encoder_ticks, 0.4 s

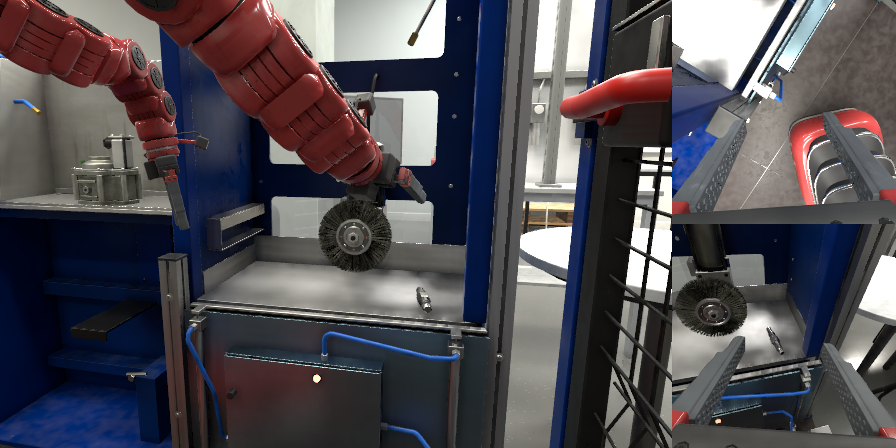R joints 85 13 -28 -6 67 -9 42, 695 -154 847, 80 46 -39, 48 -88 -4, 80. L joints 40 -3 -27 26 137 30 -60, 446 236 765, 17 -9 -98, -12 -99 7, 80. Torso joints 797. Camera 242 -698 929, 52 83 -18, 85 -53 0
3012,2190,1733,1977,2806,1946,2529,80,2507,2019,1739,2348,3609,2390,1369,80,797

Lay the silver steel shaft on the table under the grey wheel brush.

2638,2248,1774,2009,2892,1980,2760,80,2780,1994,1743,2388,3723,2445,920,80,796
